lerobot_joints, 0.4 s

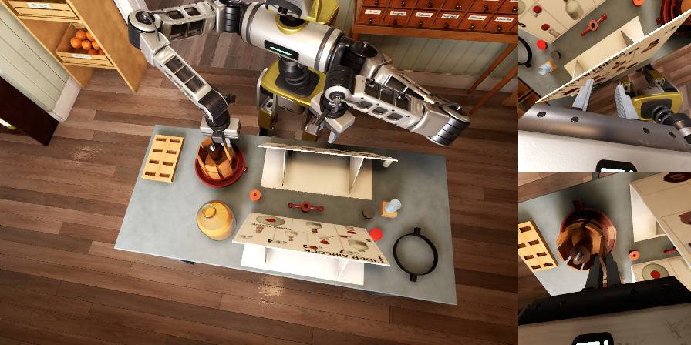R joints 114 23 -110 105 -71 75 55, 396 -52 1064, 0 0 -100, -36 93 0, 8. L joints 108 65 -71 131 120 -111 51, 280 235 1181, 0 1 -100, -38 -93 -1, 40. Torso joints 477. Base. Camera 716 323 1922, -30 -24 -92, -50 86 -7
{"right_j1.pos": 113.9, "right_j2.pos": 22.8, "right_j3.pos": -109.7, "right_j4.pos": 105.2, "right_j5.pos": -70.7, "right_j6.pos": 75.1, "right_j7.pos": 55.0, "right_grip.pos": 7, "left_j1.pos": 107.7, "left_j2.pos": 64.8, "left_j3.pos": -70.9, "left_j4.pos": 131.0, "left_j5.pos": 120.1, "left_j6.pos": -110.6, "left_j7.pos": 50.7, "left_grip.pos": 36, "t1.pos": 477.4, "forward.pos": 0.0, "left.pos": 0.0, "turn_left.pos": 0.0}

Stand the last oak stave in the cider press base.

{"right_j1.pos": 108.1, "right_j2.pos": 21.6, "right_j3.pos": -113.7, "right_j4.pos": 105.8, "right_j5.pos": -77.5, "right_j6.pos": 69.5, "right_j7.pos": 57.2, "right_grip.pos": 0, "left_j1.pos": 107.7, "left_j2.pos": 64.8, "left_j3.pos": -70.9, "left_j4.pos": 131.0, "left_j5.pos": 120.1, "left_j6.pos": -110.6, "left_j7.pos": 50.7, "left_grip.pos": 36, "t1.pos": 477.4, "forward.pos": -0.1, "left.pos": 0.0, "turn_left.pos": 0.0}
